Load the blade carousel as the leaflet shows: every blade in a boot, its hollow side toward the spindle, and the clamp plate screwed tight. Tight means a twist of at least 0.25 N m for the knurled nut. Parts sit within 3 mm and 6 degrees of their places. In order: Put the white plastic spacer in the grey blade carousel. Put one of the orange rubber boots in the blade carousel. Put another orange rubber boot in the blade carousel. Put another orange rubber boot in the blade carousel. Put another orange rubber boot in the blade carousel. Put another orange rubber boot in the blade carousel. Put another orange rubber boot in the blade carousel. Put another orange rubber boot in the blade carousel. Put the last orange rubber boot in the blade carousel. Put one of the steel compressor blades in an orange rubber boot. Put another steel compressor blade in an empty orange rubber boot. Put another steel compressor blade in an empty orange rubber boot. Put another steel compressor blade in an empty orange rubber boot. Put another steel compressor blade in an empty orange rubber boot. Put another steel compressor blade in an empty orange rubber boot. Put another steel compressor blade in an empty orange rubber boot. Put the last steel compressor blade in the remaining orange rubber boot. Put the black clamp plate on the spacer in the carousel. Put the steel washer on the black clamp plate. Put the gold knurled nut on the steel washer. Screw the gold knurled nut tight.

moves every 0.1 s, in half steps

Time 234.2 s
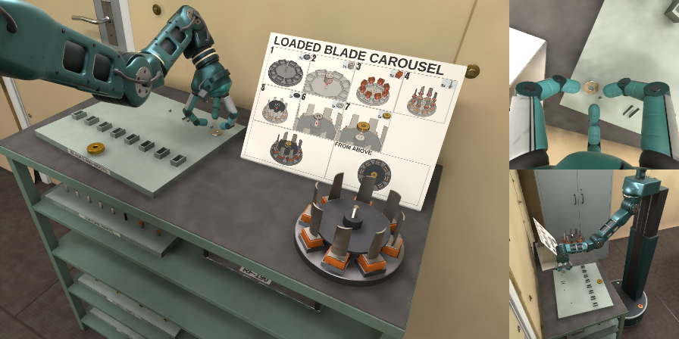C536 R477622457502600500418501558036t500468640i521512635m479512635e444568405

Rt500505497i502501501m498501501
hold
hold
hold
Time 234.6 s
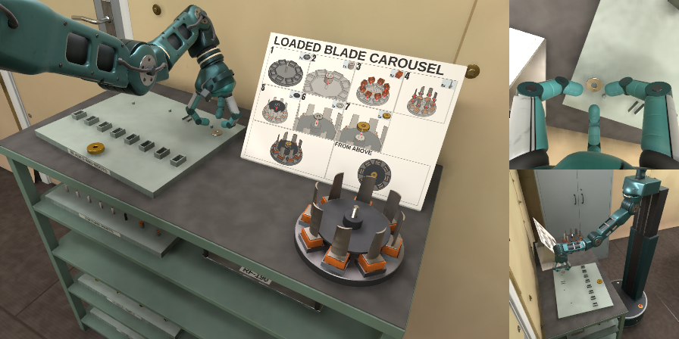C536 R479622458500600500422500562037t500473636i523513637m477513637e445566406

R500510500
R500518500
R501526499
R500528497
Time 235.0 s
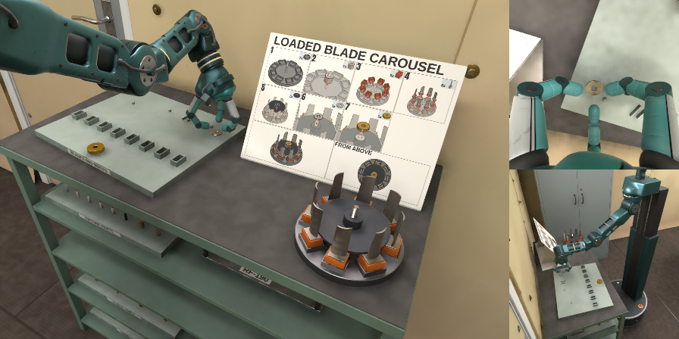C536 R479626458500600500422500562037t500473636i523513637m477513637e445566406

R499524499
R499518501
R500510503
hold
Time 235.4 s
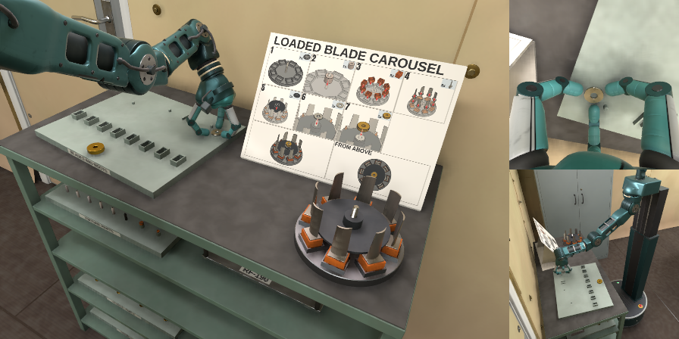C536 R479630458500600500422500562037t500473636i523513637m477513637e445566407

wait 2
Rt500505500i496497500m504497500
hold
Rm505497500
Rt500503500i495497500m505497500
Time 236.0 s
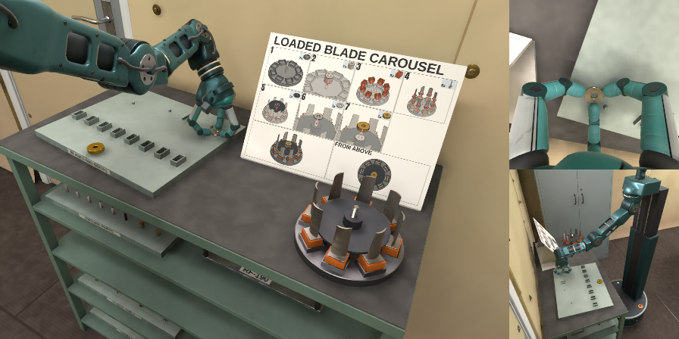C536 R479630458500600500422500562028t500478636i520511637m481511637e445566407

Rt500503500m505497500
Rt500503500i496497500m505497500
Rt500499500i499500499m501500499
Rt500501498i497498497m503498497
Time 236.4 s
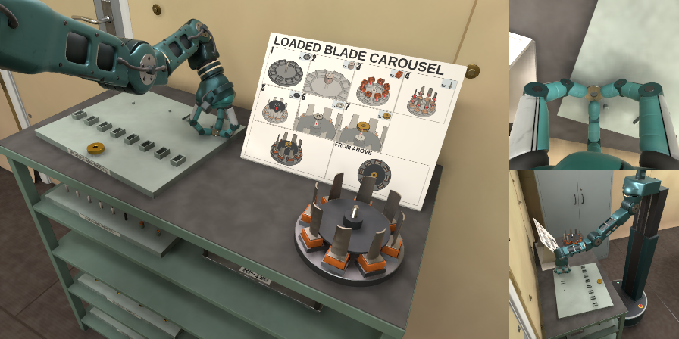C536 R479629458500600500422500562023t500479637i517510637m483510638e445566407

Rt500502497i495497496m505497496
R500502500t500502498
Ri496497498
R499502499
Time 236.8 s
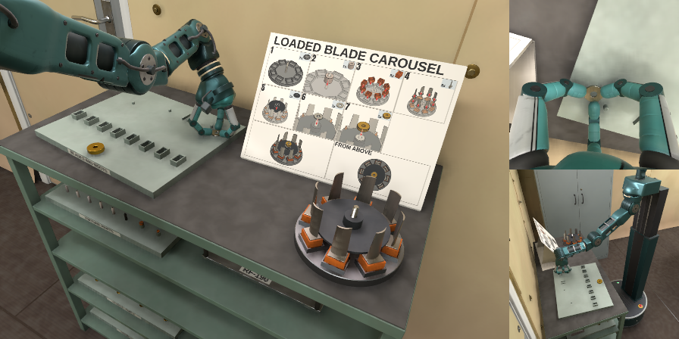C536 R479630458500600500422500562023t500478636i517510636m484509636e445566407

hold
R500504500
hold
R500502500
hold
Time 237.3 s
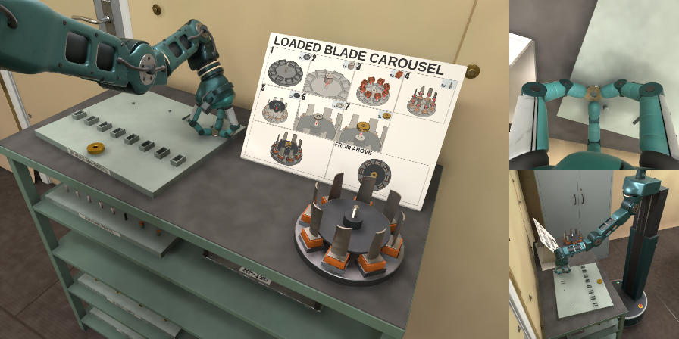C536 R479630458500600500422500562023t500478636i517510636m484509636e445566407

hold
R501498499
R501494499
hold
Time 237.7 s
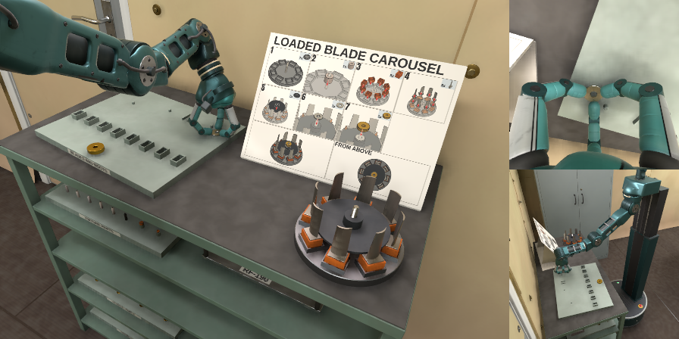C536 R479629458500600500421500562023t500478636i517510637m484509636e445566406

hold
hold
R500496500
R500488500e499488501
R500476500e499472501
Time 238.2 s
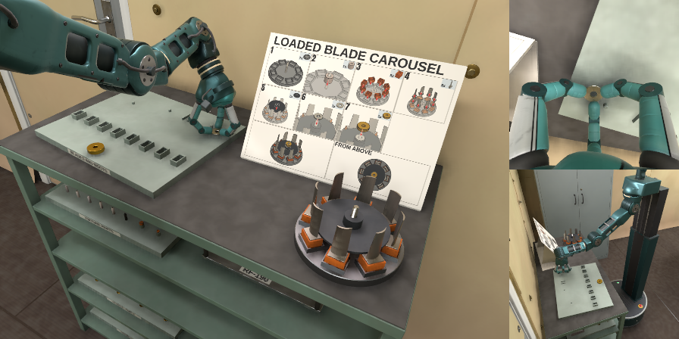C536 R479628458500600500422500562023t500478636i517510637m484509636e445565406

R500462500e499460501
R499452499e499458499
R499444499e499458499
R500448500e500456500
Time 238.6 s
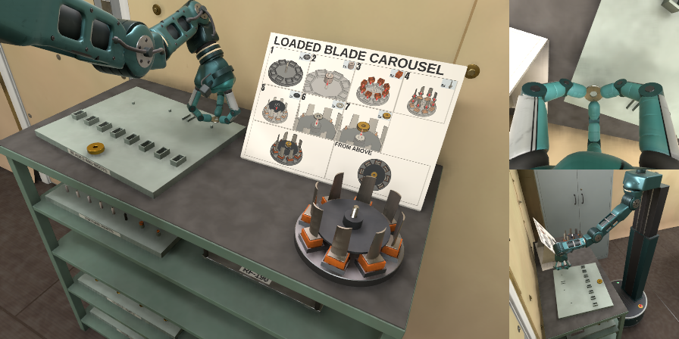C536 R479618458500600500422500562023t500478636i517510637m484509636e445556406

R500454500e499456501
R500458500e499456501
R500458500e499456501
R500456500e500456500
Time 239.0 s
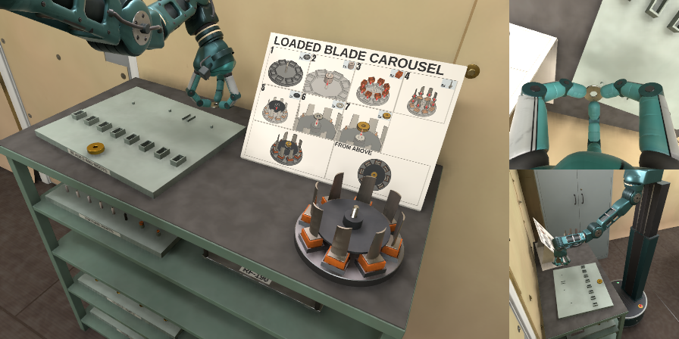C536 R479609458500600500422500562023t500478636i517510637m484509636e445547406

R500456500e500456500
R500458500t500502499i495497497m504497498e500458500
R500460500e500460500
R500460500e500460500
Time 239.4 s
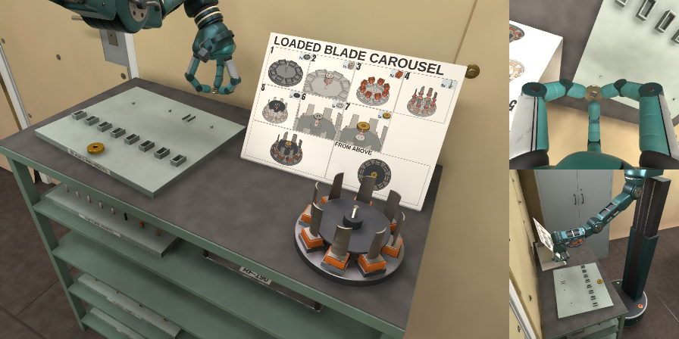C536 R479599458500600500422500562023t500478636i517510637m484509637e445538406

R500460500e500458500
R500466500e499456501
R500478500e499462501
R500490500
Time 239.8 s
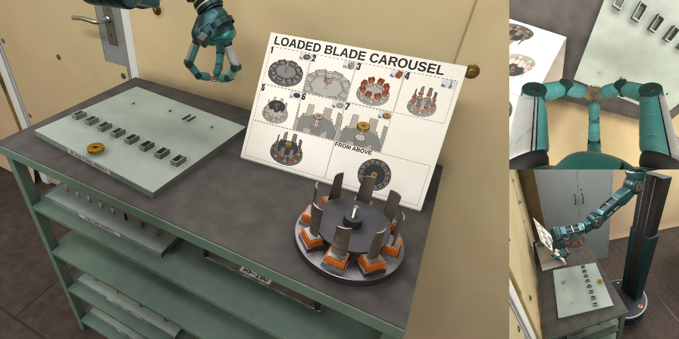C536 R479592458500600500421500562023t500478636i517510637m484509637e445529407

hold
hold
R512498484500502500500
R523500465
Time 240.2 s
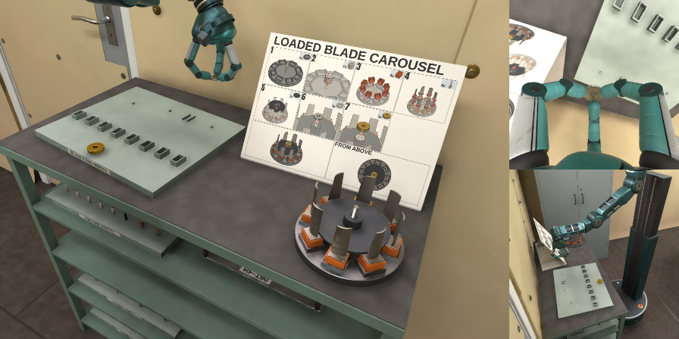C536 R480592457500600500422500562023t500478636i517510637m484509637e445530405

R538500448500504500500
R550500437500506500500
R562502424500506500500
R568502414500506500500
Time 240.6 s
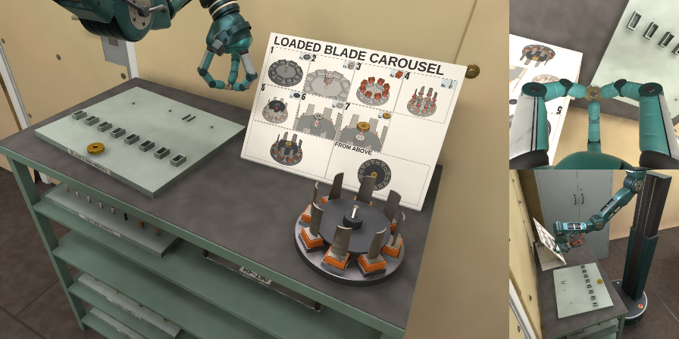C536 R488592446500600500424500565023t500478636i517510637m484509637e450540395

R572504409500508500500
R576506407500508500500
R581510406499508499500
R583514403497510500500
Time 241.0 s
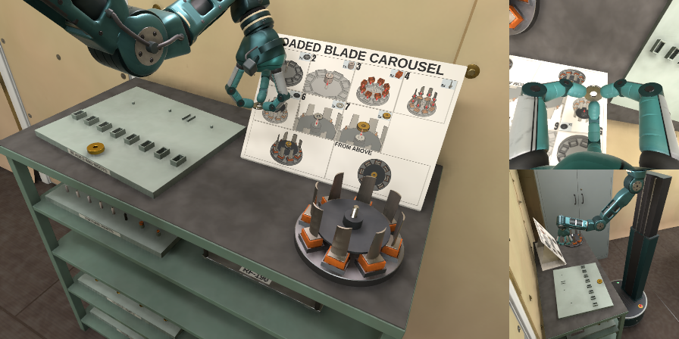C536 R505593427500600501427499569023t500478636i517510636m484509637e456548383

R582514399499510501500
R580512397500510500500
R577512395499512499500
R576514396499512499500i496496496m504497497
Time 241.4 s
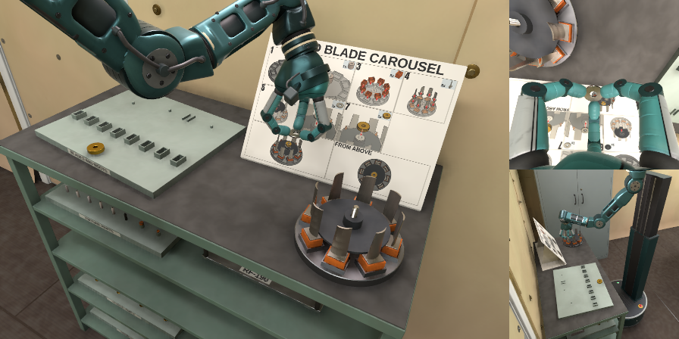C536 R524596402499600500434499575023t500478636i517510636m484509637e464550372

R572518401499510499500
R565520408500510497500
R559524416500512497500
R553528424500512500500i496496497m504497497
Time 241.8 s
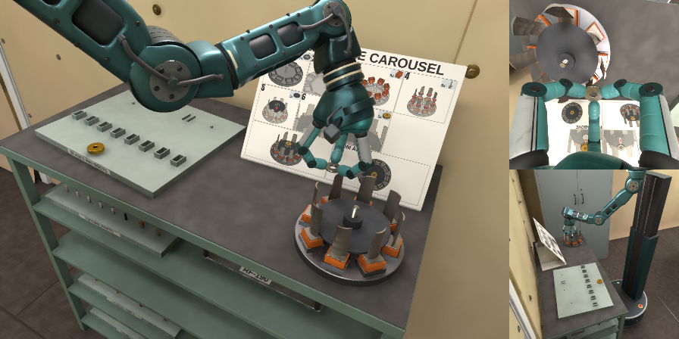C536 R539601381499600500440499580023t500478636i517510636m484509637e471549364

R543530439499510499500
R533530454500510497500
R521530473500508497500
R512528487499506499500
